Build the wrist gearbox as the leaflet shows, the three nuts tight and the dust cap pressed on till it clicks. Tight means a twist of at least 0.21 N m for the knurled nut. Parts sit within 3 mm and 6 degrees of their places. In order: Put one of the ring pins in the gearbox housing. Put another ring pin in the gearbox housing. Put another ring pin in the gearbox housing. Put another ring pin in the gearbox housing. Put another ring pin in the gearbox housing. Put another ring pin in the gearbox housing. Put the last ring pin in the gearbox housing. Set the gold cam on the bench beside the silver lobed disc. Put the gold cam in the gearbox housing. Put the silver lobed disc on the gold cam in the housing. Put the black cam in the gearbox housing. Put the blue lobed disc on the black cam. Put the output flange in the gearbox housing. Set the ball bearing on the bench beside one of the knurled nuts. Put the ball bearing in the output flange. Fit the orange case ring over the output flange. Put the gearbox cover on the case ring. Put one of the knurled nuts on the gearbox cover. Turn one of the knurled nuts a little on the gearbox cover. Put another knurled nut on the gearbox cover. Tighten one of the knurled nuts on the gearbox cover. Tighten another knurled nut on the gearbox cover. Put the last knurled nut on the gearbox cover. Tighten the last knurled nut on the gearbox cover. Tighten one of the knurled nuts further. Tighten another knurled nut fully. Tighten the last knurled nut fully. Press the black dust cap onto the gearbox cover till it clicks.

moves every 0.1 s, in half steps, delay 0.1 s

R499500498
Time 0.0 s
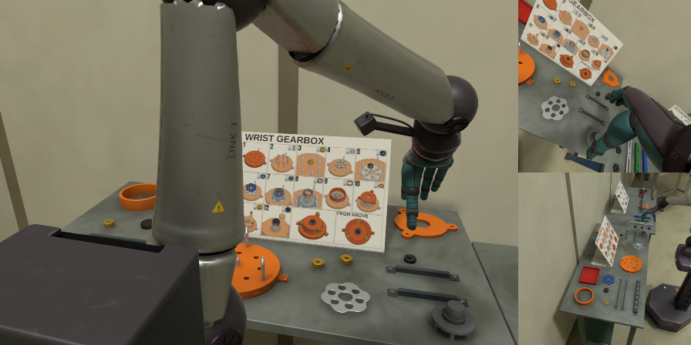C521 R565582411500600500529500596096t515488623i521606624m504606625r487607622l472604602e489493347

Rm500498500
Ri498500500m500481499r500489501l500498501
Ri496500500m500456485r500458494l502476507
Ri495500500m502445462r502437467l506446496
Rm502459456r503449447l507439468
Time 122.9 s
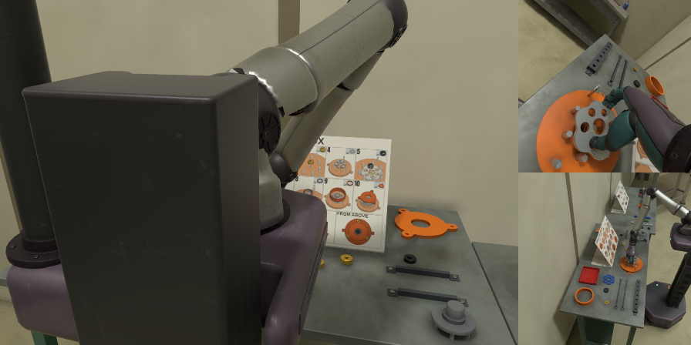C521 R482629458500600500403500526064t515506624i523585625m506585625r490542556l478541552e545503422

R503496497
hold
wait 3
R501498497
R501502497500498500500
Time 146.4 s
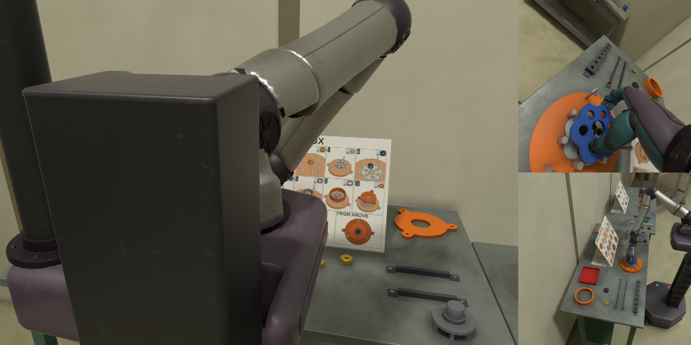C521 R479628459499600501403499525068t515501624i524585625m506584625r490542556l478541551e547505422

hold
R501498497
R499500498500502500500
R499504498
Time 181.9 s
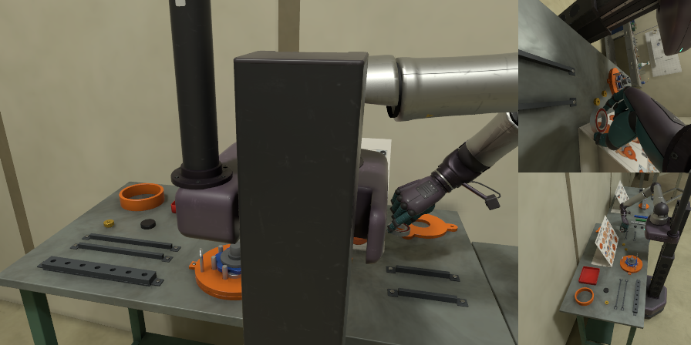C521 R580622464469587538417495444030t512515624i515576625m506545562r490543556l478541551e609524393

R414492435498478501500e494484472
R411494441498478501500
R407494447500478500500
R403494453500478500500
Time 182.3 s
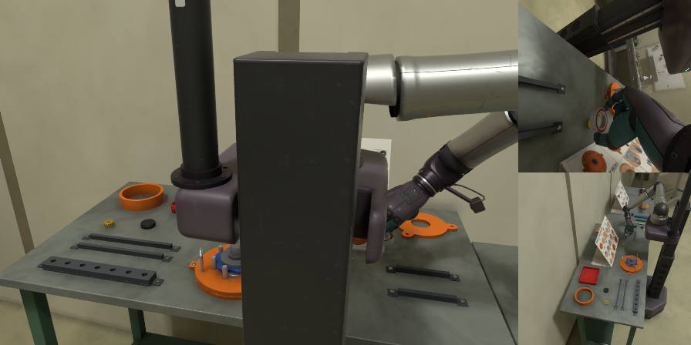C521 R567621455465587534424495435030t512515624i515576625m506545562r490543556l478541551e608522389

R401496459500478500500
R397498465499478503500
R397502469499480503500
R398508473500480500500
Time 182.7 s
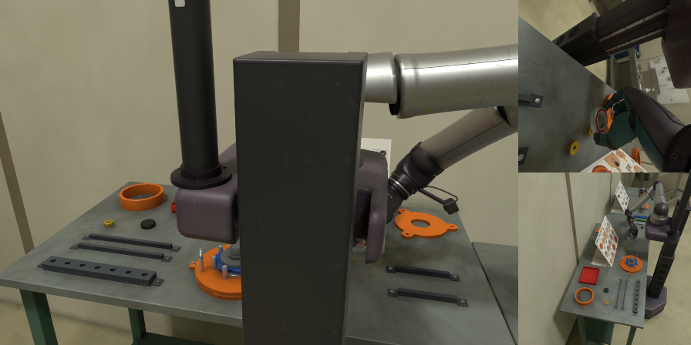C521 R551621448461587529433494426030t512515624i515576625m506545562r490543556l478541551e608520391

R402524476500482500500e508530549
R412544478500482500500
R429566483501484502500
R449582488500486500500
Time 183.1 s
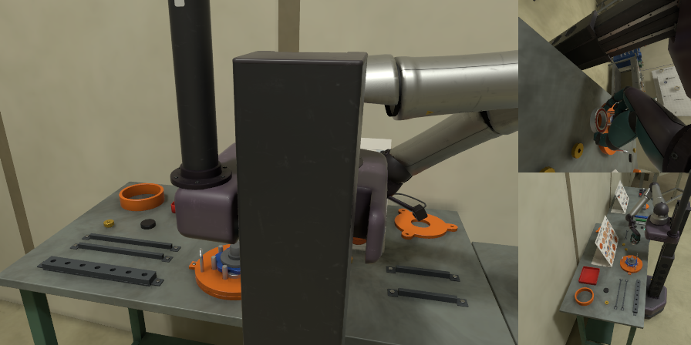C521 R535626444458587524441494419030t512515624i515576625m506545562r490543556l478541551e609524399

R470586491500488500500
R485580496500490500500
R494562496500492500500
R497542497
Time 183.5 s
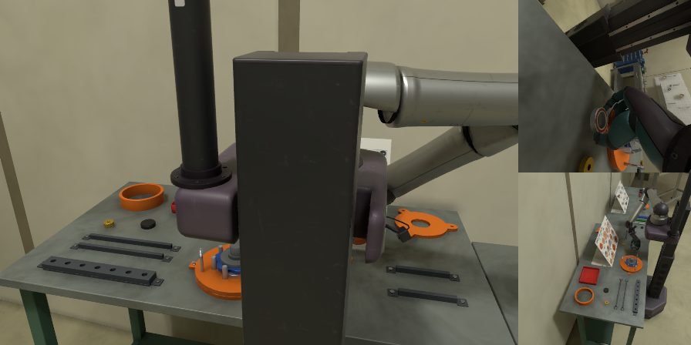C521 R530641443456587521447494415030t512515624i515576625m506545562r490543556l478541551e609537410

R499522498
R500510500
hold
hold
